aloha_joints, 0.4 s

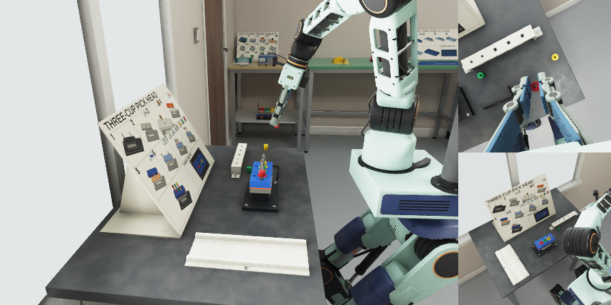R joints -65 37 -120 136 52 60 112, 333 -173 986, 30 -8 -95, -25 -97 0, 14. Torso joints 280. Camera 389 923 1314, 9 -92 -38, -100 -8 -2
[-1.132, 0.639, -2.100, 2.371, 0.904, 1.052, 1.946, 0.10, 0.280]

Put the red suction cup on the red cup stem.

[-1.393, 0.755, -2.229, 2.322, 0.867, 1.272, 1.931, 0.00, 0.280]
